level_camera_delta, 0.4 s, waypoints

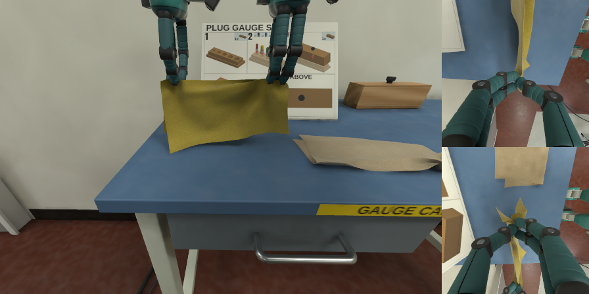R 102 35 341, 0 100 0, -1 0 -100, 0, tips 0 -5 146, 12 7 147, -12 5 146. L -87 38 354, -4 100 1, 0 1 -100, 0, tips 0 9 145, 12 -3 145, -12 -4 147. Base. Head 0 29. Camera 1042, 0 48 88, 100 0 0

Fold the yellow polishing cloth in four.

R500500500t500522487i500484492m500485492 L500500500t500479489i500514493m500517491 E500500
